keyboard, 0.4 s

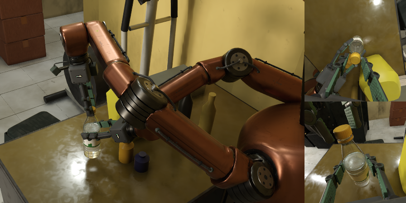R -144 869 1004, -79 47 40, 45 0 89, 62. L -151 761 1006, 18 98 0, -2 0 100, 41. Camera 989, 5 58 81, 100 -9 0

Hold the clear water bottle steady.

R> x6 L> d1 f1
